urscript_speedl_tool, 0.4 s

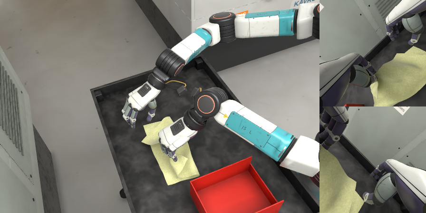R -126 787 646, -18 98 -12, -81 -21 -54, 50, tips 15 15 122, 21 80 123, 4 80 123, -13 80 119, -28 82 106. L -23 776 518, -4 100 -1, 96 4 27, 0, tips 15 -44 123, 21 -58 122, 3 -50 124, -13 -48 119, -28 -50 106. Camera 1698, -6 74 67, 100 8 0

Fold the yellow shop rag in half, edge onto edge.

speedl(in_tool([0.000, 0.000, 0.000, 0.00, 0.00, 0.00]), a=5) # right
rq_move(117) # right
set_thumb([0.000, 0.000, 0.000]) # right
set_index([0.000, 0.000, 0.000]) # right
set_middle([0.000, 0.000, 0.000]) # right
set_ring([0.000, 0.000, 0.000]) # right
set_little([0.000, 0.000, 0.000]) # right
speedl(in_tool([0.000, 0.000, 0.000, 0.00, 0.00, 0.00]), a=5) # left
rq_move(255) # left
set_thumb([0.000, 0.000, 0.000]) # left
set_index([0.000, -0.009, 0.002]) # left
set_middle([0.000, 0.000, 0.000]) # left
set_ring([0.000, 0.000, 0.000]) # left
set_little([0.000, 0.000, 0.000]) # left
